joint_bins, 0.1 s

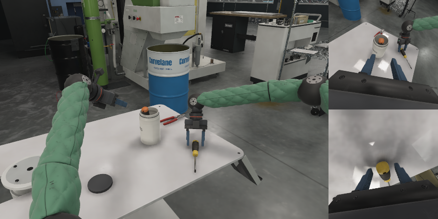R joints 97 22 -117 59 135 -82 -114, 940 -126 21, -37 30 -88, -64 -77 1, 61. L joints 87 37 -70 65 118 -66 134, 1042 207 297, 27 -76 -59, -94 -35 2, 44. Torso joints 614. Camera 220 523 695, 75 -49 -45, -55 -83 -2

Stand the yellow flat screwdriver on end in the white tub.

128 128 128 128 128 128 128 50 128 128 128 128 128 128 128 102 128
